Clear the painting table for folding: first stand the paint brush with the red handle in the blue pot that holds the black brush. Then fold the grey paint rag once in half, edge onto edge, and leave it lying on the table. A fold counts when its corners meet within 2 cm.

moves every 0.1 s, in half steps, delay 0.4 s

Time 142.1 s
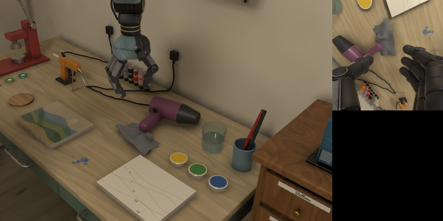C532 R476639510500600500406500465064t500455676i530542678m500542678r470543678e459504415

R517572480496510513500
R521586478495514516500
R520594477496514518500
R519594475496514518500
R518592478496514515500
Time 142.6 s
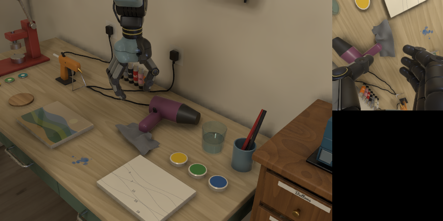C532 R476644509497600499406497467064t500455676i530542678m500543678r470543678e462508415

R515588481497512513500
R508582489499506507500
R503572496
R501556502
R500540500
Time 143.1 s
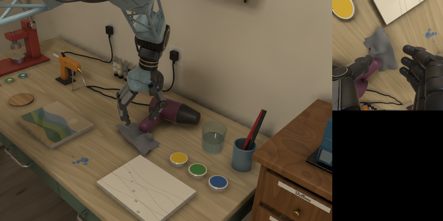C532 R481667502481598496404481479064t500455676i530542678m500542678r470543678e470529415

R502526499
R500516500
R500510500
R498506496
R495502489
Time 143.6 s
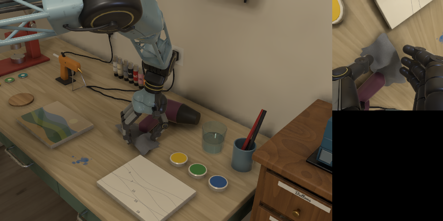C532 R482684501477597496404477482064t500455676i530542678m500542678r470543678e473543417

R493500486
R494500483
R494500483
R495500485
R496498487
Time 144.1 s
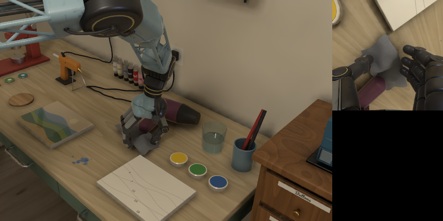C532 R482687500478597496404478482064t500455676i530542678m500542678r470543678e473544417

R496490493
R496476497
R497460504
R499444507501498497500e494464487
R495424516501494493500
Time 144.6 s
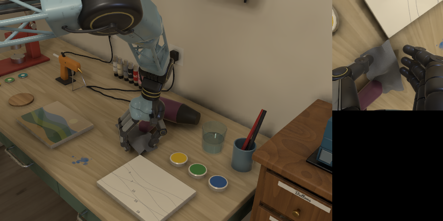C532 R480687496478598496404478482064t500455676i530542678m500542678r470543678e473542414

R488406526503490487500
R487396536504488485500
R487394536504486485500
R487396536504486485500
R486400534504488485500
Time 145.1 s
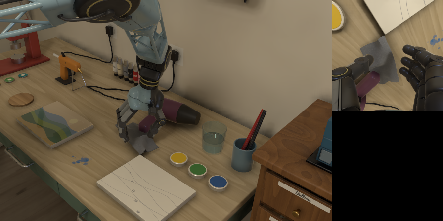C532 R479675497480598496404480480064t500455676i530542678m500542678r470543678e472534412

R488414530504490487500
R493436521502492490500
R496466511
hold
R500500500500500500500
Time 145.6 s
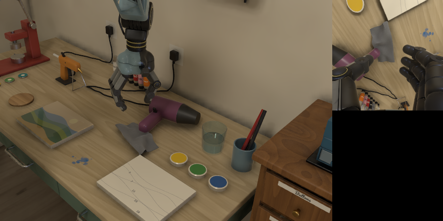C532 R476648507495600499405495469064t500455676i530542678m500542678r470543678e463510415

hold
R503502496
R516508483504496503500
R533514463504494504500
R552522443508490507500
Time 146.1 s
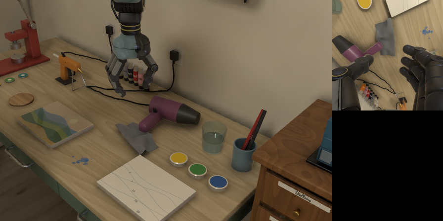C532 R476639510500600500406500465064t500455676i530542678m500542678r470543678e459504416

R562530431511488508500
R568536426511486508500
R567540424511486508500
R564544427511486508500
R564548427511488508500
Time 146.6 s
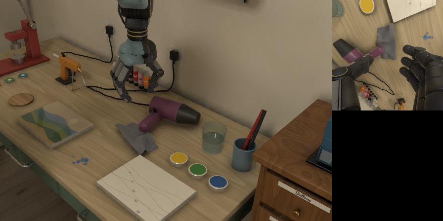C532 R482642503497600503408498461064t500455676i530542678m500542678r470543678e462507408

R563552430511488508500e521582422
R559552435509488509500
R551546445508490507500
R537534459506494504500
R520518477
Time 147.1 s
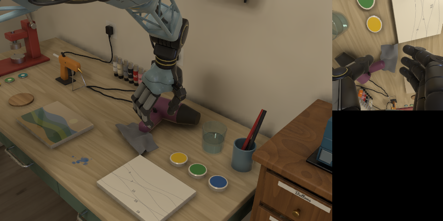C532 R499653484489599511414496450064t500455676i530542678m500542678r470543678e469522385

hold
R500500500500500500500
hold
hold
hold
